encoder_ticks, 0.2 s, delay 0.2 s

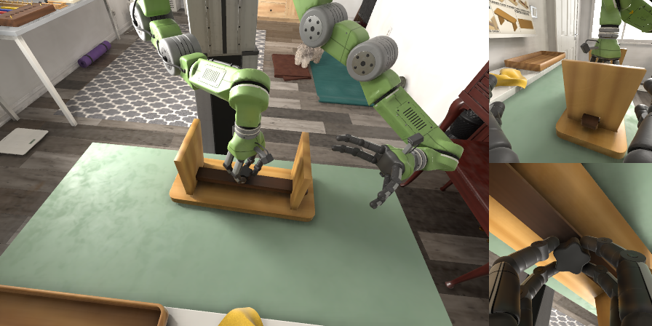R joints -26 -26 89 40 46 -128 136, 441 -25 78, 0 0 -100, 43 -90 0, 24, tips 19 -21 146, 18 19 145, -18 19 145, -18 -21 146. L joints 29 41 25 1 146 -158 42, 554 213 170, 0 -100 0, -100 0 0, 126, tips 18 91 135, 18 -91 136, -18 -91 136, -18 91 136. Torso joints 708. Base. Camera 839 -133 572, -65 17 -74, 21 98 4
1757,1748,3061,2504,2569,588,3595,24,19,-21,146,18,19,145,-18,19,145,-18,-21,146,2382,2511,2329,2057,3711,245,2525,126,18,91,135,18,-91,136,-18,-91,136,-18,91,136,708,0,0,2048

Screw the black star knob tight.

1756,1755,3059,2498,2569,587,3596,25,19,-21,146,18,21,146,-18,21,146,-18,-21,146,2382,2513,2324,2059,3711,246,2525,126,18,90,136,18,-90,136,-18,-90,136,-18,90,136,708,0,0,2048
